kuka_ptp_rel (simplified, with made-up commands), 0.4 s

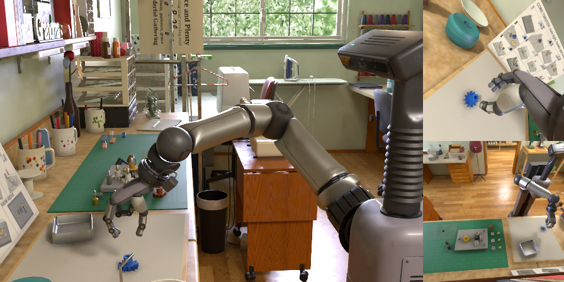R joints 145 41 48 101 -82 -61 55, 543 -143 91, 0 0 -100, 100 -7 0, 32, tips 12 17 104, 20 62 105, 5 61 105, -8 34 55. Torso joints 646. Base. Camera 429 778 496, -6 -97 -23, -100 6 0

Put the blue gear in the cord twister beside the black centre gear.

PTP_REL {A1 -2.29, A2 0.08, A3 -3.53, A4 3.73, A5 -5.21, A6 5.01, A7 5.30}
GRIP(32.5)
